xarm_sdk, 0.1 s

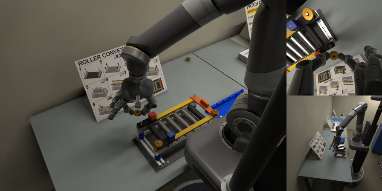R 368 227 987, 9 -1 -100, 54 84 4, 24, tips 0 -26 175, 30 99 175, 0 22 177, -30 99 175. Base. Camera -180 523 1635, 64 -38 -67, -52 -85 -1
arm.set_servo_cartesian([367.8, 226.6, 987.4, 177.7, 4.5, 147.4])
arm.set_gripper_position(134)
arm.move_thumb(0.0, -25.7, 175.3)
arm.move_index(30.3, 99.4, 174.9)
arm.move_middle(0.0, 21.6, 177.4)
arm.move_ring(-30.3, 99.1, 175.0)
base.move(0.0, 0.0, 0.0)

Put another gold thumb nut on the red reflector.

arm.set_servo_cartesian([361.6, 219.8, 980.4, 177.8, 4.5, 147.5])
arm.set_gripper_position(52)
arm.move_thumb(0.0, -17.1, 172.8)
arm.move_index(30.3, 99.2, 175.0)
arm.move_middle(0.0, 9.6, 173.3)
arm.move_ring(-30.3, 99.0, 175.1)
